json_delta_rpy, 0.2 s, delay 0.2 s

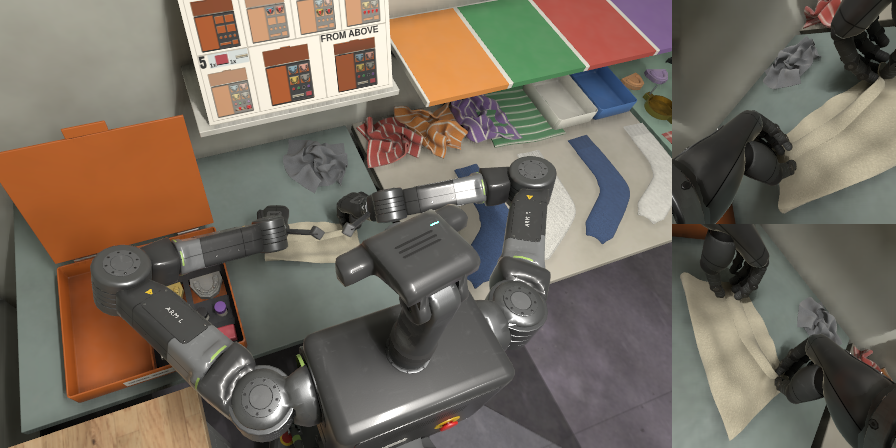R 442 -104 833, -6 -2 -100, 94 32 -7, 0, tips 15 40 123, 21 55 125, 4 55 125, -13 49 122, -28 52 109. L 476 70 825, 2 -1 -100, -95 32 -2, 14, tips 15 -28 125, 21 -57 125, 4 -58 125, -12 -58 122, -27 -60 110. Base. Camera -114 215 1901, 46 -23 -86, -34 -94 7

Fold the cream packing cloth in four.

{"right": {"position": {"x": -0.3, "y": 0.6, "z": -1.0}, "rotation": {"roll": 0.0, "pitch": 0.1, "yaw": -1.3}}, "left": {"position": {"x": -2.9, "y": 1.3, "z": -2.0}, "rotation": {"roll": -0.1, "pitch": -0.2, "yaw": -0.7}, "grip": 0.08, "thumb": {"thumb_x": 0.0, "thumb_y": -4.9, "thumb_z": -0.3}}}
